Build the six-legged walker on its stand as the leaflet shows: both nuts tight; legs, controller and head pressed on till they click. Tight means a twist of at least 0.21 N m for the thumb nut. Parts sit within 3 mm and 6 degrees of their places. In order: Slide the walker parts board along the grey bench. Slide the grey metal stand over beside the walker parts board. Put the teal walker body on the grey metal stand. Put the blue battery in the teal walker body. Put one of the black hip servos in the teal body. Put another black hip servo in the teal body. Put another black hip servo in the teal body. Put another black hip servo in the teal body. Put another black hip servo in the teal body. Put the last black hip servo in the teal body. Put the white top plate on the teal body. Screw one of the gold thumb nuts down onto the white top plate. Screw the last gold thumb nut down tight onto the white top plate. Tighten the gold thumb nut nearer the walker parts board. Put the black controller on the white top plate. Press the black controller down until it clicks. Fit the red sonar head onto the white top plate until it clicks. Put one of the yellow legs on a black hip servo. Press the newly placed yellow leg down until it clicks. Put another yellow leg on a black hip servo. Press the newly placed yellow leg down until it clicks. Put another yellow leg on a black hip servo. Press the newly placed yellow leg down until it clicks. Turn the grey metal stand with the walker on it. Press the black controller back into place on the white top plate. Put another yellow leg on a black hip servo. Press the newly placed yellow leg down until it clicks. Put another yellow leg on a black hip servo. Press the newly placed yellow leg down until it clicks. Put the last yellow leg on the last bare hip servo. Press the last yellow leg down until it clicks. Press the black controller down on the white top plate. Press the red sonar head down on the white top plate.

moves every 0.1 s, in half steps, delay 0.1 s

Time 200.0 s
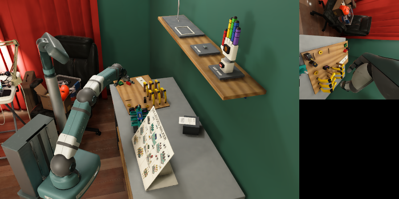C535 R472740643566571524453514587019t515523624i515571626m506543574e424691524

hold
hold
hold
hold
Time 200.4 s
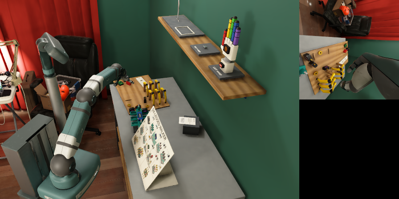C535 R471740644566571524453514587019t515523624i515571626m506543574e423691524

hold
R500518500 B500500500
R499536502
R496556503
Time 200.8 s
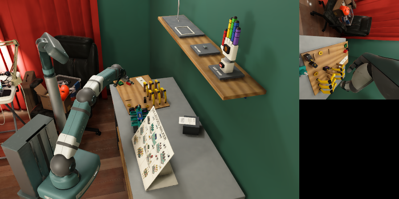C535 R471742644566571524453514587019t515523624i515571626m506543574e423691524

R496570503
R496584503
R495596504501498498500
R494600506
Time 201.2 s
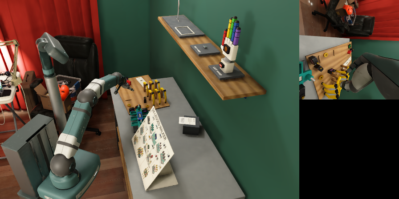C535 R470758644566571525453514587019t515523624i515571626m506543574e424694526

R495600504
R495598504
R494594503
R494584503
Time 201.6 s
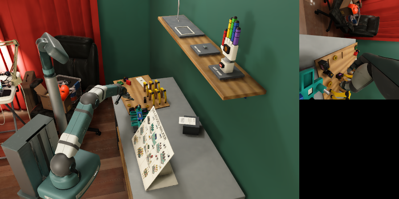C535 R470780646566570525452514587019t515523624i515571626m506543574e425702531

R496568503501498498500
R497552501
R497538501
R500520500
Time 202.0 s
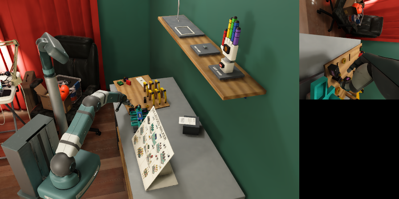C535 R469794646567570526451514586019t515523624i515571626m506543574e426709534

R500504500
hold
hold
hold
R500492500
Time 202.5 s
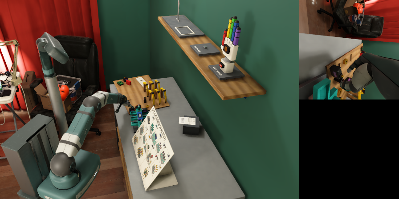C535 R469795646567570526451514586019t515523624i515571626m506543574e426711535

R500484500
R500480500
R501484498
R501490498
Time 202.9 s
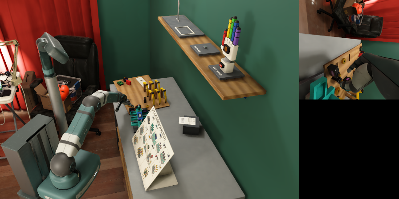C535 R469792646567570526451514586019t515523624i515571626m506543574e426710534

hold
hold
hold
B496500500
B484500500
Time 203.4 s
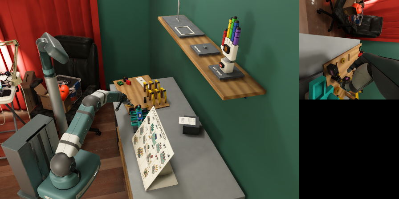C535 R469791646567570526451514586019t515523624i515571626m506543574e426709534

R497500501 B468500501
B455500505
B449499507
B450499506
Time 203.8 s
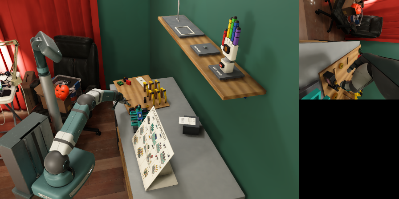C535 R460791650567570525452514587019t515523624i515571626m506543574e415709538

B459499504
B472499502
B490499503
B509499505
